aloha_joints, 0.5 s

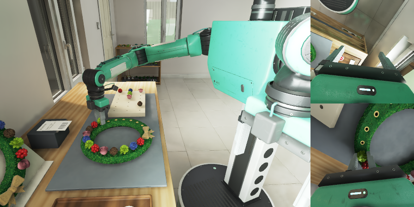R joints 74 35 -82 83 77 -87 17, 665 -209 57, 0 0 -100, -49 87 0, 28. L joints 85 82 -71 127 -82 102 -135, 417 402 252, 0 0 -100, 0 100 0, 110. Torso joints 605. Base. Camera 677 544 485, -32 -84 -43, -94 35 1
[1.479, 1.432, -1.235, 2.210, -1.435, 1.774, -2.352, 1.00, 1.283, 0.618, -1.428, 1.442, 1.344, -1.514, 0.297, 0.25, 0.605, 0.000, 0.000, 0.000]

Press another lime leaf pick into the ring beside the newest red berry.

[1.480, 1.432, -1.235, 2.210, -1.434, 1.775, -2.352, 1.00, 1.289, 0.618, -1.438, 1.442, 1.347, -1.509, 0.300, 0.00, 0.605, 0.000, 0.000, 0.000]
